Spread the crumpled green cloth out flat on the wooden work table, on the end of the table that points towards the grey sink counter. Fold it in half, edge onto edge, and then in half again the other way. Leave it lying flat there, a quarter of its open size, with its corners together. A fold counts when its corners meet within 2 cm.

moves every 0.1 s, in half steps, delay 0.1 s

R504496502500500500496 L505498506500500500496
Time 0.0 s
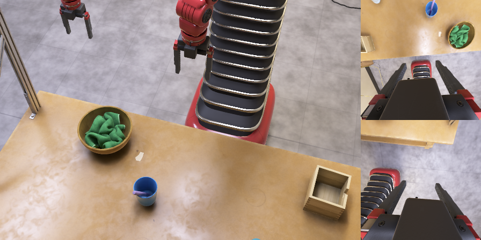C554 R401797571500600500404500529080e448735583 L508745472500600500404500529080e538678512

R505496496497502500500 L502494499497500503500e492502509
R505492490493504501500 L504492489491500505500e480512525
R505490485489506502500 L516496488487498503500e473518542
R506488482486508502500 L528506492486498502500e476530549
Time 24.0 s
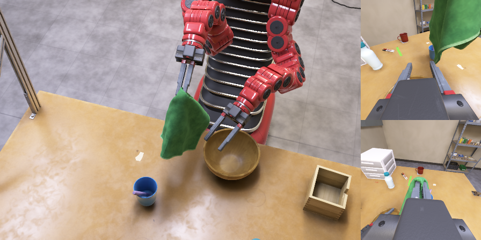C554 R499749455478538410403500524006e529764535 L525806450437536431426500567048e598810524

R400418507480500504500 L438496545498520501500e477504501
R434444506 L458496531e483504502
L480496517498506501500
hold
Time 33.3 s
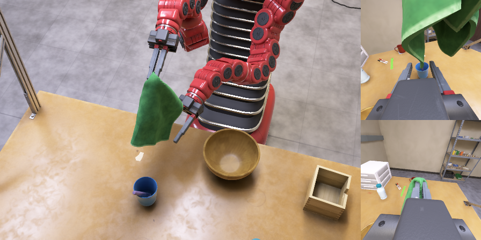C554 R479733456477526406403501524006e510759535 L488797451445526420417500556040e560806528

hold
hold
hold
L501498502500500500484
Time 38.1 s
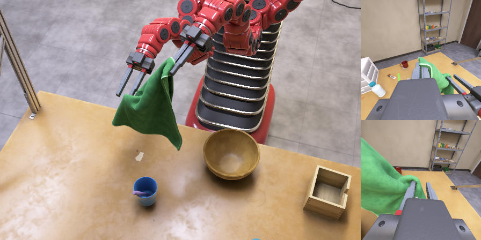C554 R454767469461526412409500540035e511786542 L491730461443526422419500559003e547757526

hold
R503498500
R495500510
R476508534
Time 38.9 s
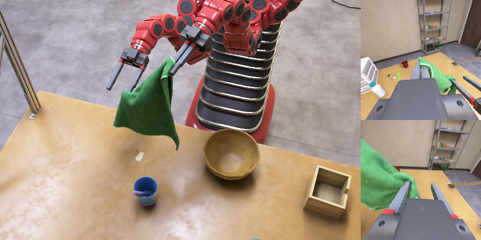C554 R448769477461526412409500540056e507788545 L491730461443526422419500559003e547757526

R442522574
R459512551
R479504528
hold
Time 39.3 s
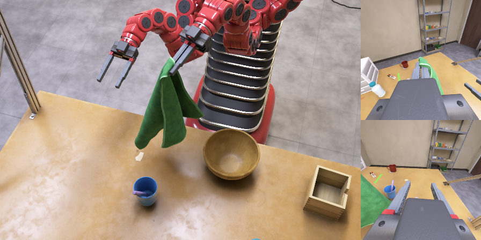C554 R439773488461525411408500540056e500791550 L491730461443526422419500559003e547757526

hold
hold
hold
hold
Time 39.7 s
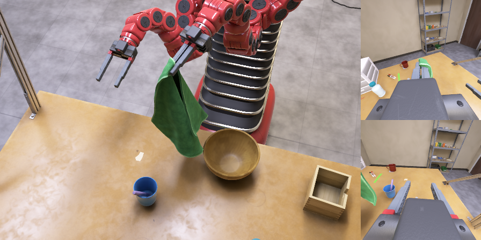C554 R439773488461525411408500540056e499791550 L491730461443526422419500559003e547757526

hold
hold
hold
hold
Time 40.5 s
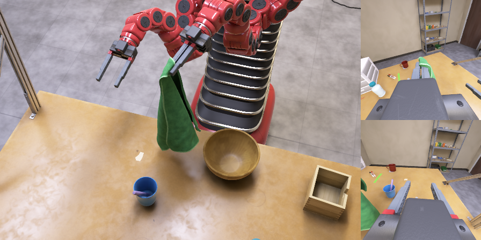C554 R439773488461526412408500540056e499791550 L491730461443526422419500559003e547757526

hold
hold
hold
hold
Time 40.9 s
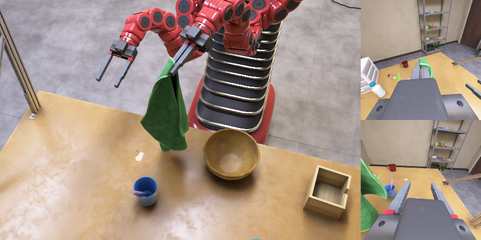C554 R439773488461526412408500540056e499791550 L491730461443526422419500559003e547757526

hold
hold
hold
hold
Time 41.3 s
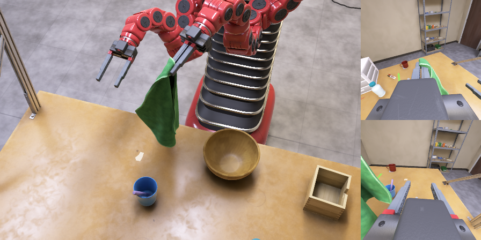C554 R439773488461526412408500540056e499791550 L491730461443526422419500559003e547757526

hold
hold
hold
hold
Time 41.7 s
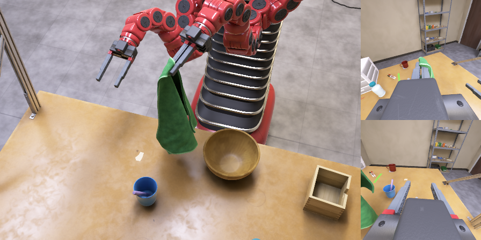C554 R439773488461526412408500540056e499791550 L491730461443526422419500559003e547757526

hold
hold
hold
hold
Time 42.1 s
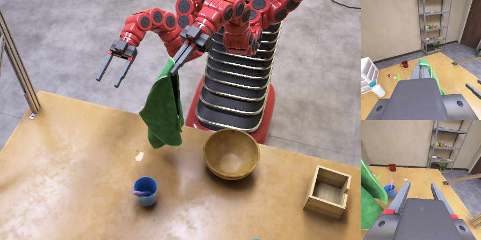C554 R439773488461526412408500540056e499791550 L491730461443526422419500559003e547757526

hold
hold
hold
hold
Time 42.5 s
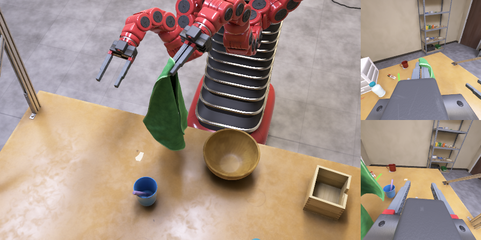C554 R439773488461526412408500540056e499791550 L491730461443526422419500559003e547757526

hold
hold
hold
hold
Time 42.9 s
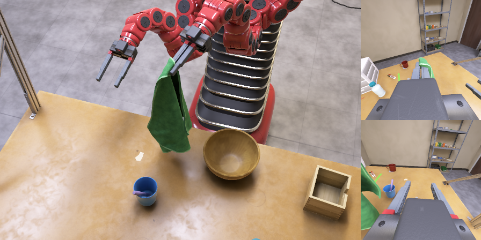C554 R439773488461526412408500540056e499791550 L491730461443526422419500559003e547757526

hold
hold
hold
hold
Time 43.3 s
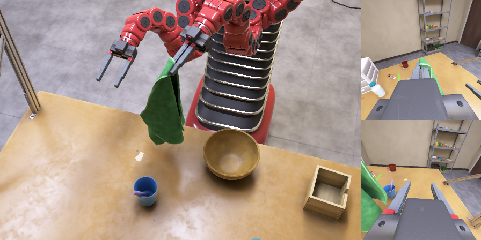C554 R439773488461526412408500540056e499791550 L491730461443526422419500559003e547757526

hold
hold
hold
hold
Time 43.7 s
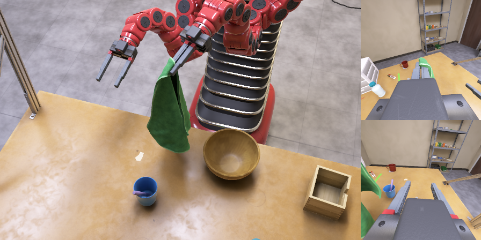C554 R439773488461526412408500540056e499791550 L491730461443526422419500559003e547757526

hold
hold
hold
hold
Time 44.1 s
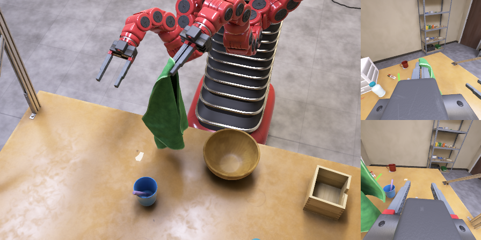C554 R439773488461526412408500540056e499791550 L491730461443526422419500559003e547757526

hold
hold
hold
hold
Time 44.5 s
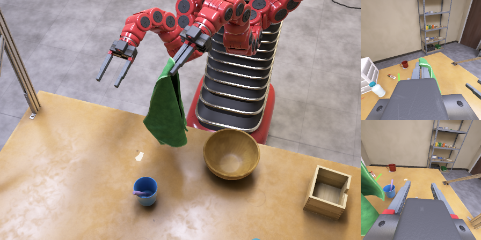C554 R439773488461526412408500540056e499791550 L491730461443526422419500559003e547757526

hold
hold
hold
hold
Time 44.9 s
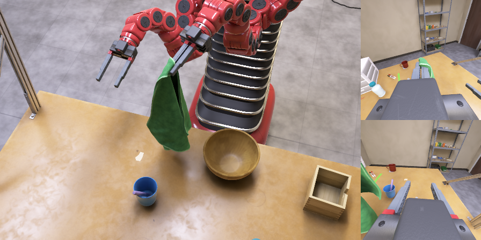C554 R439773488461526412408500540056e499791550 L491730461443526422419500559003e547757526

hold
hold
hold
hold
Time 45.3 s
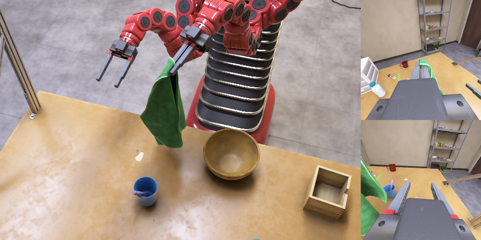C554 R439773488461526412408500540056e499791550 L491730461443526422419500559003e547757526

hold
hold
hold
hold
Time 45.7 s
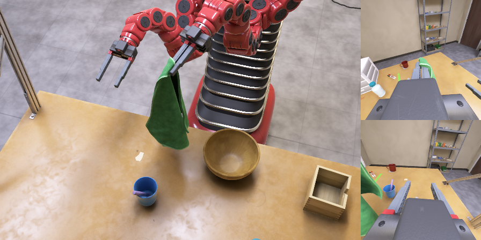C554 R439773488461526412408500540056e499791550 L491730461443526422419500559003e547757526

hold
hold
hold
hold
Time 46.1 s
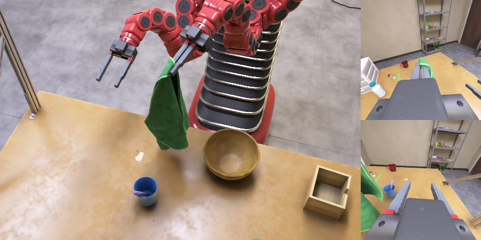C554 R439773488461526412408500540056e499791550 L491730461443526422419500559003e547757526

hold
hold
hold
hold
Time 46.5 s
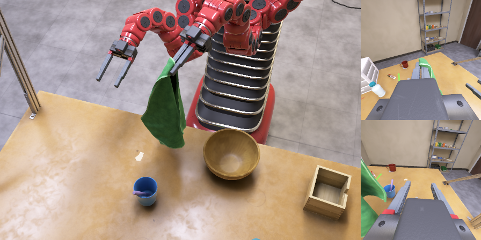C554 R439773488461526412408500540056e499791550 L491730461443526422419500559003e547757526

hold
hold
hold
hold
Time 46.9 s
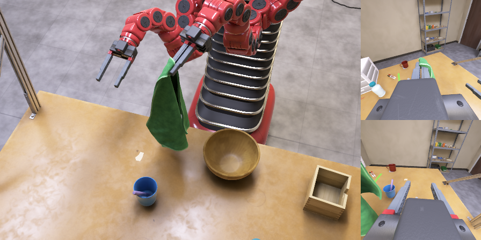C554 R439773488461526412408500540056e499791550 L491730461443526422419500559003e547757526

hold
hold
hold
hold
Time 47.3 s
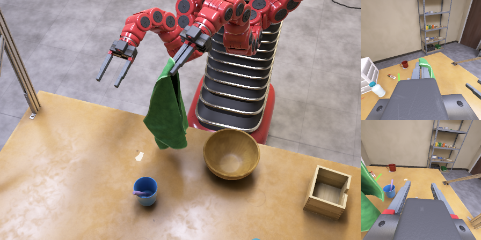C554 R439773488461526412408500540056e499791550 L491730461443526422419500559003e547757526

hold
hold
hold
hold
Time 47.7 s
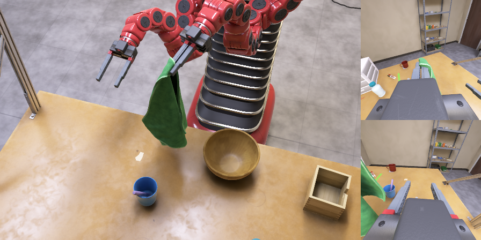C554 R439773488461526412408500540056e499791550 L491730461443526422419500559003e547757526

hold
hold
hold
hold
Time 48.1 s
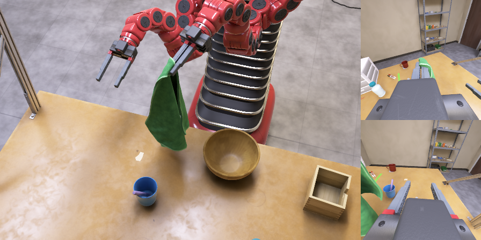C554 R439773488461526412408500540056e499791550 L491730461443526422419500559003e547757526

hold
hold
hold
hold
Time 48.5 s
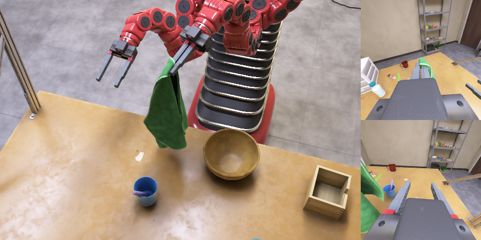C554 R439773488461526412408500540056e499791550 L491730461443526422419500559003e547757526

hold
hold
hold
hold
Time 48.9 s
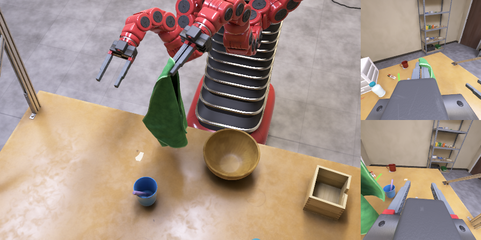C554 R439773488461526412408500540056e499791550 L491730461443526422419500559003e547757526

hold
hold
hold
hold
